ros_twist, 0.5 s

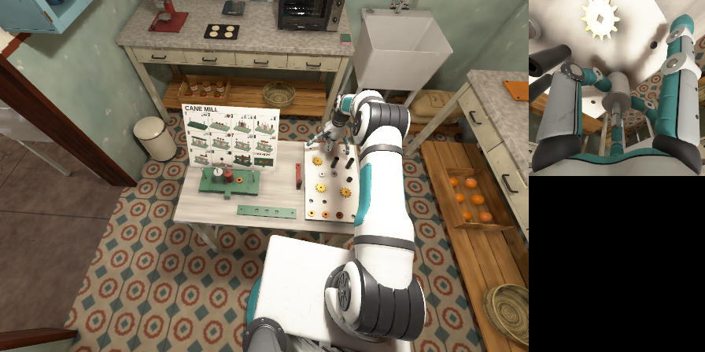R 742 26 48, 0 0 -100, 100 -7 0, 37, tips 0 -26 132, 100 -32 140, 15 22 132, -16 22 133, -89 -29 145. Base. Camera 11 201 926, 48 10 -87, 20 -98 0

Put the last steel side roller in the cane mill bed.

twist: {linear: {x: -0.030, y: 0.043, z: 0.131}, angular: {x: 0.00, y: 0.00, z: 0.03}}
gripper: {position: 0.022}
thumb: {thumb_x: 0.000, thumb_y: 0.006, thumb_z: -0.007}
index: {index_x: 0.000, index_y: 0.000, index_z: 0.000}
middle: {middle_x: -0.003, middle_y: -0.006, middle_z: -0.004}
ring: {ring_x: 0.005, ring_y: -0.005, ring_z: -0.005}
little: {little_x: 0.000, little_y: 0.000, little_z: 0.000}
cmd_vel: {linear: {x: 0.000, y: 0.000}, angular: {z: 0.000}}
